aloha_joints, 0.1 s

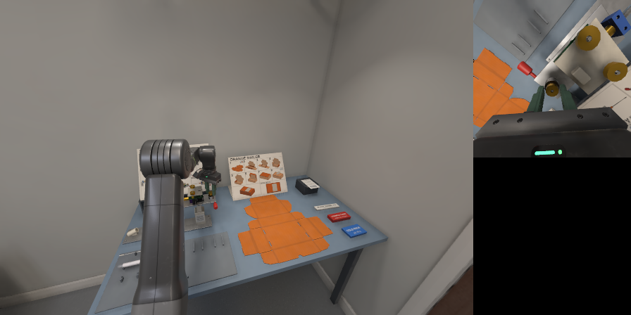R joints 34 46 56 0 78 -147, 538 -395 197, 0 1 -100, 92 39 0, 31. Torso joints 416. Camera -96 -60 707, 71 -58 -40, -63 -78 0
[0.587, 0.799, 0.982, 0.006, 1.362, -2.560, 0.28, 0.416]

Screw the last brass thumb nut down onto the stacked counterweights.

[0.587, 0.799, 0.982, 0.006, 1.362, -2.559, 0.00, 0.416]
